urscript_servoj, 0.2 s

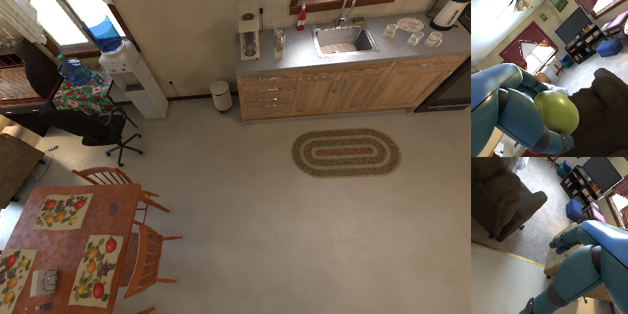R joints 43 74 -20 117 66 -86 44, 556 -291 1250, 0 0 -100, 100 0 0, 96, tips 15 -12 123, 21 106 124, 4 106 125. L joints 54 54 -29 131 32 -96 60, 570 152 1301, 42 0 -91, -91 0 -42, 56, tips 16 -10 124, 21 -80 125, 5 -81 125. Torso joints 769. Base. Camera -1781 -1533 2206, 27 -38 -88, -92 -38 -12
servoj([0.7485, 1.2926, -0.3448, 2.0407, 1.1512, -1.5020, 0.7608]) # right
rq_move(0) # right
set_thumb([0.015, -0.012, 0.123]) # right
set_index([0.021, 0.106, 0.124]) # right
set_middle([0.004, 0.106, 0.125]) # right
servoj([0.9358, 0.9464, -0.5037, 2.2871, 0.5661, -1.6669, 1.0514]) # left
rq_move(107) # left
set_thumb([0.016, -0.010, 0.124]) # left
set_index([0.021, -0.080, 0.125]) # left
set_middle([0.005, -0.081, 0.125]) # left
set_torso([0.769])
set_base([0.000, 0.000, 0.0000])

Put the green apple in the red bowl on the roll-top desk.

servoj([0.7437, 1.2971, -0.3403, 2.0432, 1.1547, -1.5003, 0.7600]) # right
servoj([0.9397, 0.9444, -0.5048, 2.2908, 0.5658, -1.6731, 1.0536]) # left
rq_move(145) # left
set_thumb([0.016, -0.033, 0.121]) # left
set_index([0.020, -0.067, 0.124]) # left
set_middle([0.005, -0.073, 0.124]) # left
set_base([0.051, -0.002, -0.1154])
